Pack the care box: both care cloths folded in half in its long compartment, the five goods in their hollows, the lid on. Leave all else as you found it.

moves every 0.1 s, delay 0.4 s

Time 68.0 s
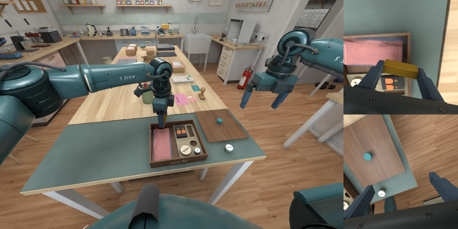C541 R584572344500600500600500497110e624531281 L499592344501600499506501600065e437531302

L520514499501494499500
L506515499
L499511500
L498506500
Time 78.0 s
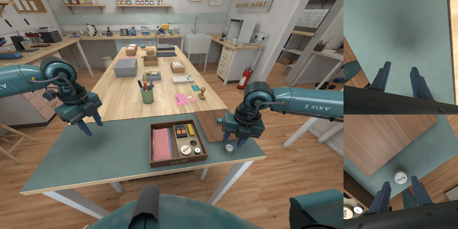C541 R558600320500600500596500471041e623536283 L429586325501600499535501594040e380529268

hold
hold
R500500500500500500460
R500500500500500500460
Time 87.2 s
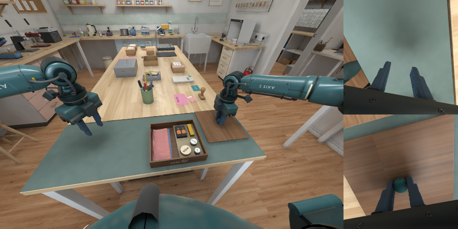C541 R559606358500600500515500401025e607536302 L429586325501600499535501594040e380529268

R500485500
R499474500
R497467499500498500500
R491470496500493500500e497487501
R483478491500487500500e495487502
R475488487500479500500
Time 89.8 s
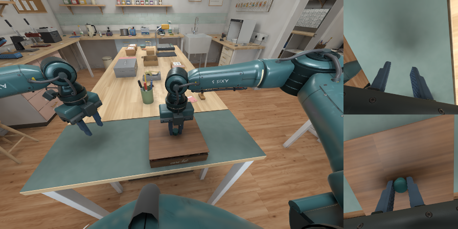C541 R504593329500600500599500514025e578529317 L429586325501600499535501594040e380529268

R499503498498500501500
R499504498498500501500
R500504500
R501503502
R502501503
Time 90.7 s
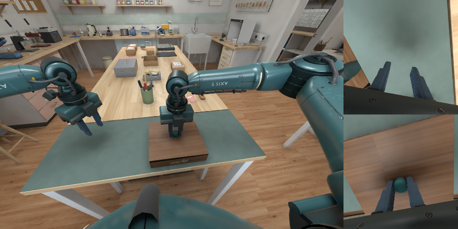C541 R503595329498600497599502514025e578530317 L429586325501600499535501594040e380529268

R500503500
R500503499501500500500
R500503499
R500502499500500500500
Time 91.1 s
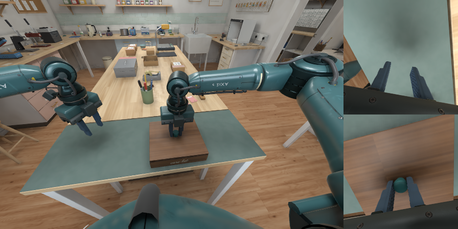C541 R504596329499600499599501514025e578530317 L429586325501600499535501594040e380529268

hold
hold
R500503499500500500517
hold
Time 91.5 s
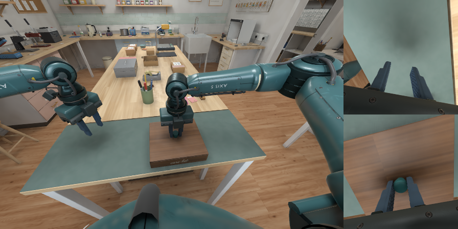C541 R504597329500600501599500514025e578530317 L429586325501600499535501594040e380529268

hold
hold
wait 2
R500497500
R500491500
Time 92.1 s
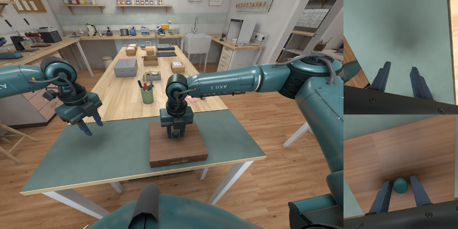C541 R504597329500600501599500514042e578531318 L429586325501600499535501594040e380529268

R502482500
R505474501
R515471501
R529472501
R543477501500500499528e537491482
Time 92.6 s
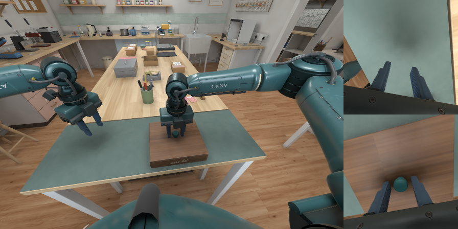C541 R504595329500600500599500514042e578529317 L429586325501600499535501594040e380529268

R553480502e545492475
R556482502
R555484501499500500500
R546487501
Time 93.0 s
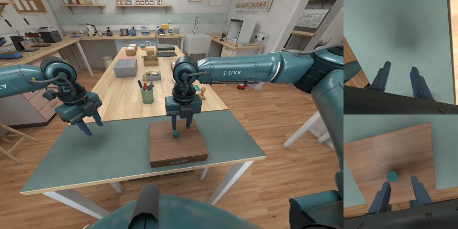C541 R513582329500600501599500514042e590524312 L429586325501600499535501594040e380529268

R532491501
R518495501
R507498500
hold
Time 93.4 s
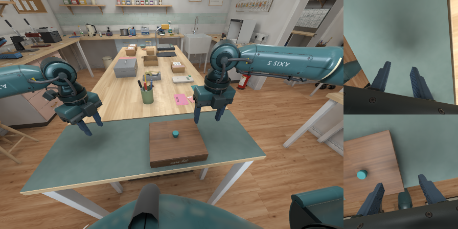C541 R537575330499600500599501514070e608525299 L429586325501600499535501594040e380529268

hold
hold
hold
hold
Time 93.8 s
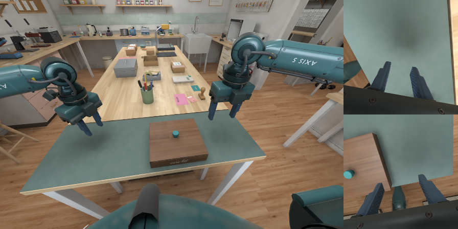C541 R544573330500600500599500514070e612526296 L429586325501600499535501594040e380529268

hold
hold
hold
hold
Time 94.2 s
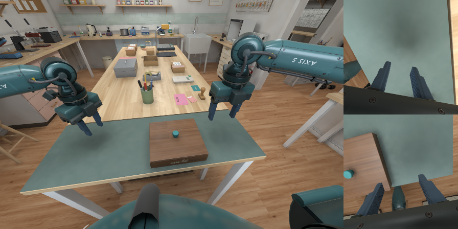C541 R544573330500600500599500514070e611526296 L429586325501600499535501594040e380529268

hold
hold
hold
hold
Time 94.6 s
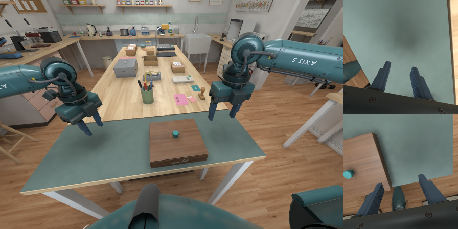C541 R544573330500600500599500514070e611526296 L429586325501600499535501594040e380529268

done
